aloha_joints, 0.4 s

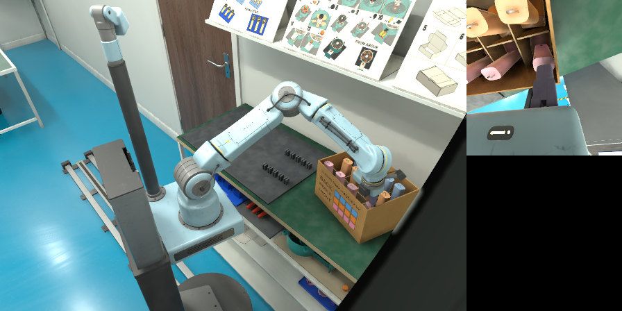R joints -1 58 -65 90 45 77 83, 558 -324 190, 18 -2 -98, -8 -100 1, 0. Torso joints 587. Base. Camera -178 -881 1085, 32 71 -63, 89 -46 -7
[-0.018, 1.017, -1.129, 1.578, 0.782, 1.340, 1.454, 0.00, 0.587, 0.000, 0.000, 0.000]

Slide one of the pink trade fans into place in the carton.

[-0.037, 1.019, -1.125, 1.600, 0.800, 1.324, 1.455, 0.00, 0.587, 0.000, 0.000, 0.000]
